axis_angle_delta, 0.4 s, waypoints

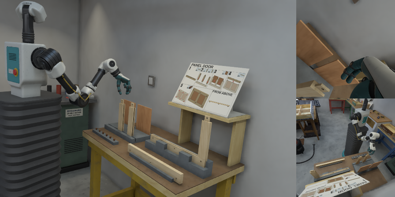R 525 -283 310, -7 -25 -96, 97 -26 0, 39, tips 15 19 124, 24 74 125, 7 73 125, -10 40 66, -22 39 60. Base. Camera -775 -1418 607, 80 57 -19, 59 -80 8

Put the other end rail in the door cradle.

position: -0.1 -0.2 0.0; rotation: 0.98 -0.17 0.10 0.2; gripper: 3.9; thumb: 0.0 -0.1 0.0; index: 0.0 0.0 0.0; middle: 0.0 0.0 0.0; little: 0.0 0.0 0.0
base: 0.2 1.0 0.0
